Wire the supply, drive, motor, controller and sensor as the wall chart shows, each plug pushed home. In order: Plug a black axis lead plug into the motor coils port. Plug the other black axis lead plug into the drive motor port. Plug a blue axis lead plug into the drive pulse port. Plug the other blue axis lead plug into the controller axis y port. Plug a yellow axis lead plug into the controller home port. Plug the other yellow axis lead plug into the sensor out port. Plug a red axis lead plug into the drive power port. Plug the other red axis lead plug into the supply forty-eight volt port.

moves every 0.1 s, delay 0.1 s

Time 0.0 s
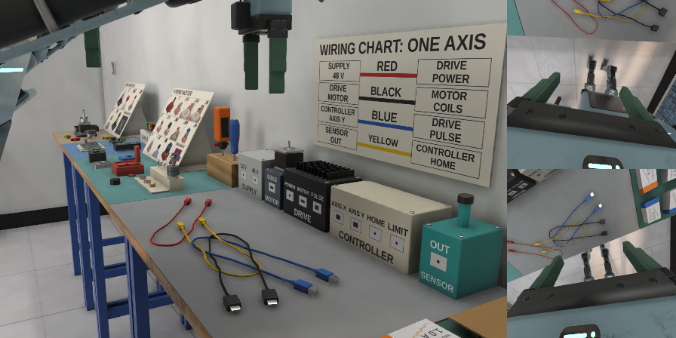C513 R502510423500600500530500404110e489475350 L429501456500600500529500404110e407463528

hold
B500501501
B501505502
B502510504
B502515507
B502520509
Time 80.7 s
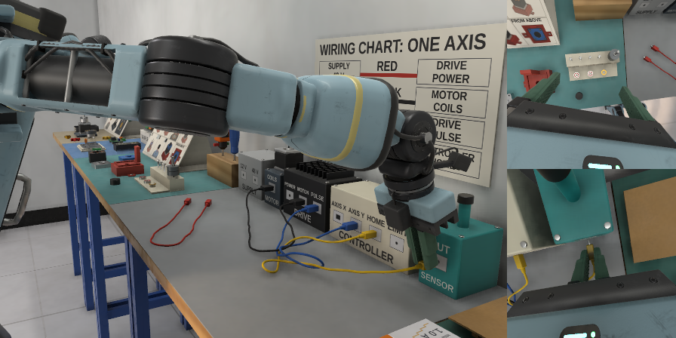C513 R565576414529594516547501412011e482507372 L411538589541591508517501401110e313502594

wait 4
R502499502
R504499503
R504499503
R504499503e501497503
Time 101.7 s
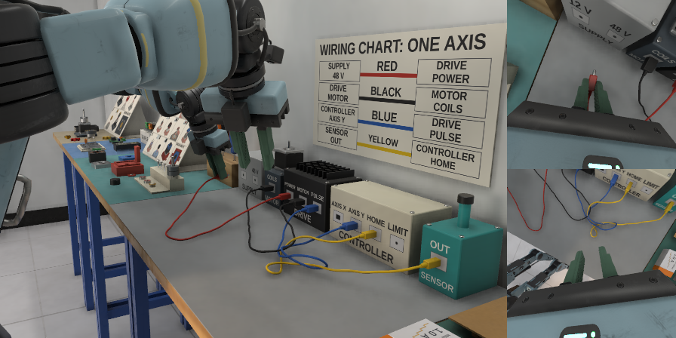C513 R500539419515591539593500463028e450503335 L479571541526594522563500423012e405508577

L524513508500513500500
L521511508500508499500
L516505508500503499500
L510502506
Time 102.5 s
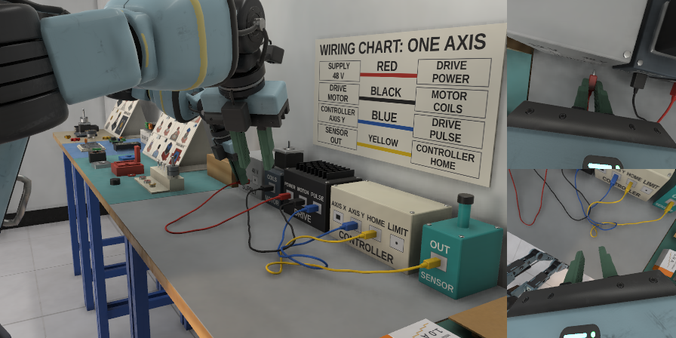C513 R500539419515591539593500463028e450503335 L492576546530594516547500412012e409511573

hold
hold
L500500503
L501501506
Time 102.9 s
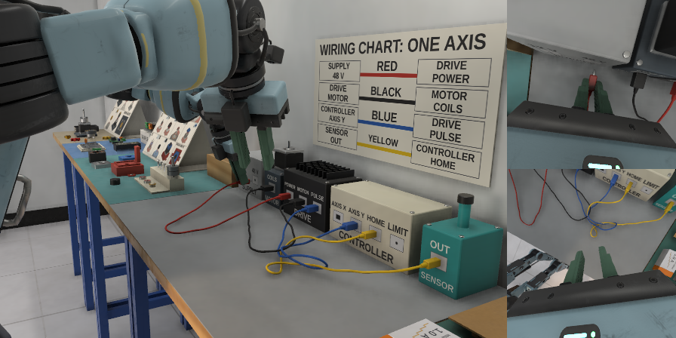C513 R500539419515591539593500463028e450503335 L492576546530594516546500411012e409511573

L502501506
L503500504
L504499503
L504500502
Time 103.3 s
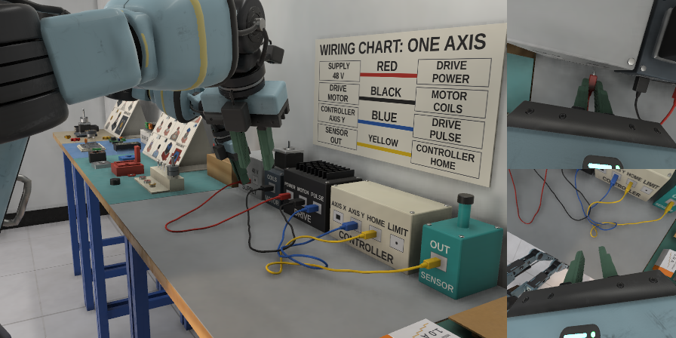C513 R500539420515591539593500463028e450503335 L493577548530594516546500411012e408512574

L504501503
L505501503
L504500503
L504500503
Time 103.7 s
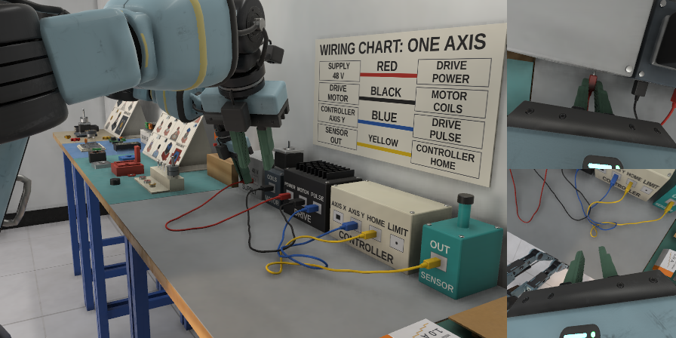C513 R500538419515591539593500463028e450503335 L495577549530594516546500411012e409512573

hold
hold
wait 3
L505500503
L508500504
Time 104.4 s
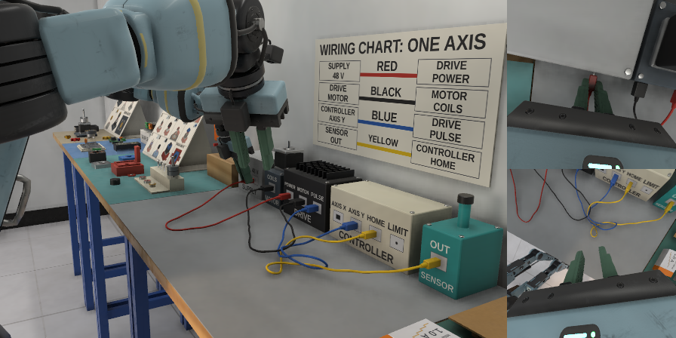C513 R500538419515591539593500463028e450503335 L495577549530594516546500411012e410512572

L510501505
L509501505
L508501505
L507501504
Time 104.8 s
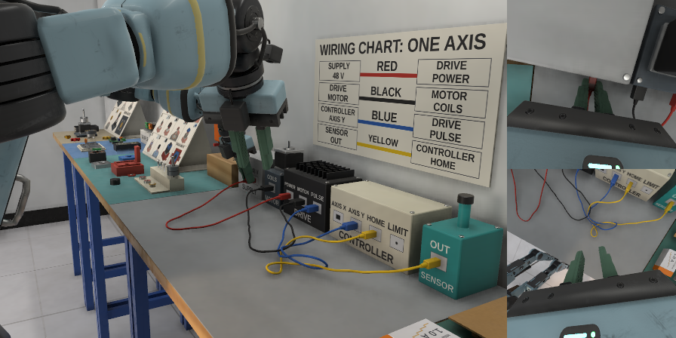C513 R500538419516591539593500463028e450503335 L496577550529594516546500411012e411512571

L504501503
L501501501
L500501500
L500501500
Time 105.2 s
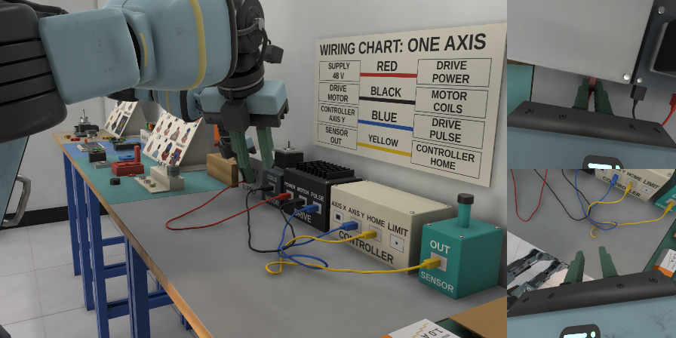C513 R500538419515591539593500463028e450503335 L496577550530594516546500411012e410512572

hold
L500501500500500500516
hold
hold
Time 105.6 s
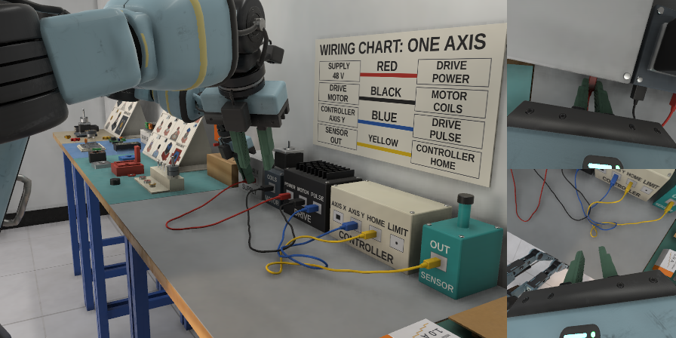C513 R500539419515591539593500463028e450503335 L496577550530594516546500411017e410512572

hold
hold
hold
L495491497
L489482495500500500505
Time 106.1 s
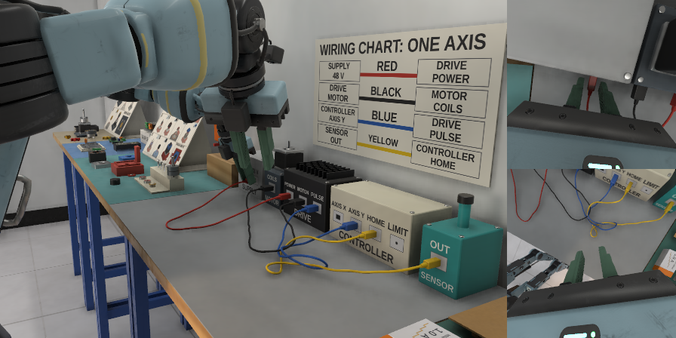C513 R500539419515591539593500463028e450503335 L496577550530594516546500411028e410512572

L485476493
L481475490500500500507
L477471487
L473469486500500501513
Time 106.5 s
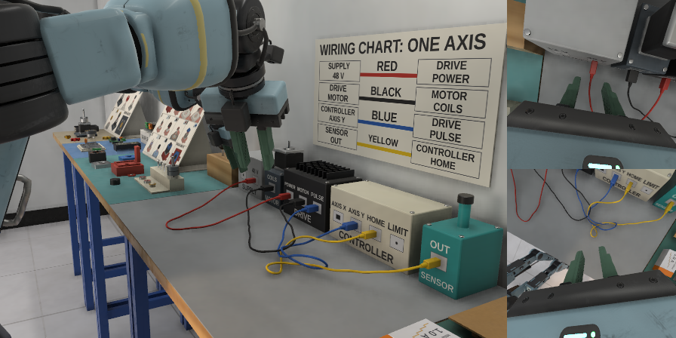C513 R500539419515591539593500463028e450503335 L489566546531594516546500411040e407507576

L470469485
L468469484500500500513
L469469483e489478507
L472471483500499501504e492480504
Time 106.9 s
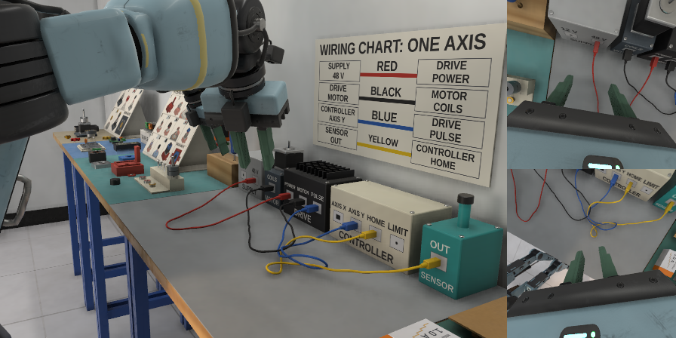C513 R500539419515591539593501463028e450503335 L476552539531594516546500411067e401499581

L478478487
L486488492
L494494497
L498498499
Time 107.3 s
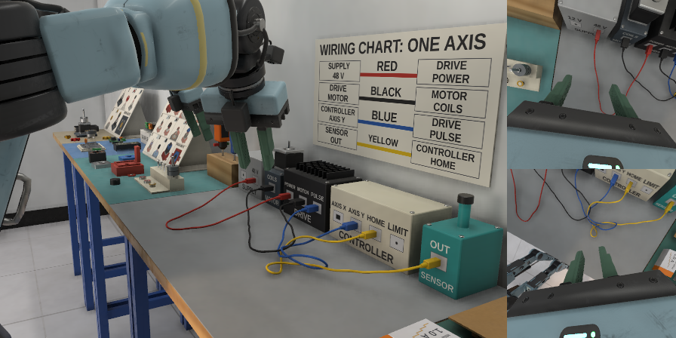C513 R500539419515591539593500463028e450503335 L467544534530594516547500412071e398493582

hold
hold
hold
hold
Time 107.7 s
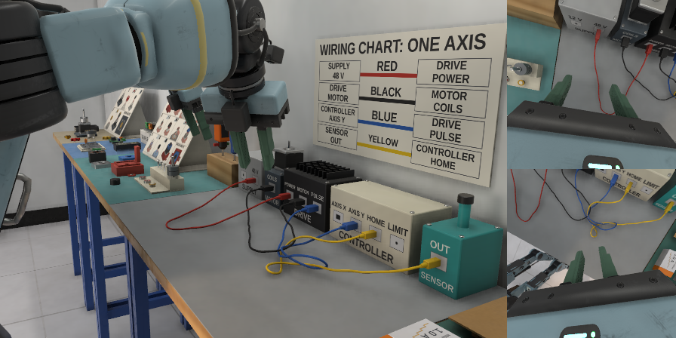C513 R500539419515591539593500463028e450503335 L467544534530594516547501412071e398493582

hold
hold
hold
hold
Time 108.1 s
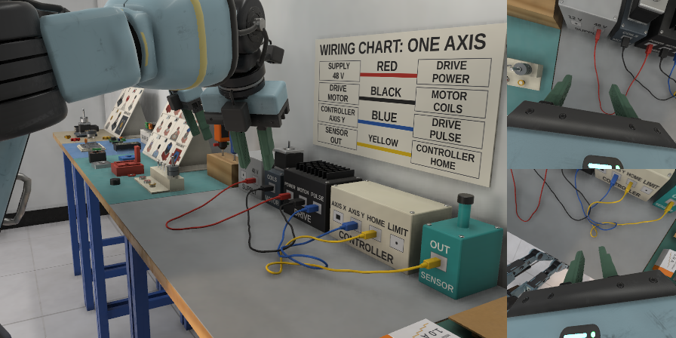C513 R500539419515591539593500463028e450503335 L467544534530594516547501412071e398493582

done
